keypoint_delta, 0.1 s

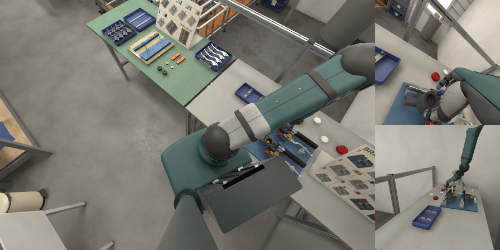R 571 798 340, 0 100 0, 92 0 39, 36, tips 15 11 124, 15 81 125, 7 44 74. Base. Head -25 68. Camera 934, 0 93 37, 100 0 0

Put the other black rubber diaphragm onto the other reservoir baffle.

R473478522506500499495500501t500500500i500500500m500500500 B500500500
